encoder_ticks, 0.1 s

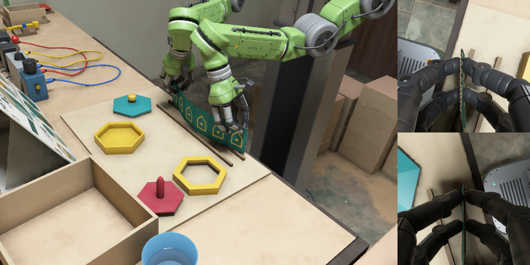R joints -26 -24 76 43 106 147 -22, 395 -111 92, -17 -34 -93, -96 26 8, 1, tips 18 -8 147, 18 10 147, -18 8 147, -18 -9 147. L joints -19 -25 67 57 98 152 -36, 394 169 90, -17 36 -92, 96 27 -7, 0, tips 19 3 145, 18 -8 146, -18 -7 145, -18 4 145. Torso joints 757. Base. Camera 986 700 634, -53 -61 -58, -78 62 7
1756,1778,2914,2532,3258,3716,1795,1,18,-8,147,18,10,147,-18,8,147,-18,-9,147,1836,1762,2813,2693,3160,3780,1641,0,19,3,145,18,-8,146,-18,-7,145,-18,4,145,757,0,0,2048

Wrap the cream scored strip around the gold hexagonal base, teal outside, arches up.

1756,1783,2908,2532,3261,3713,1797,0,18,-3,145,18,3,145,-18,2,145,-18,-2,145,1836,1763,2812,2692,3160,3779,1641,0,19,-24,127,18,33,114,-18,32,115,-18,-34,115,757,0,0,2048
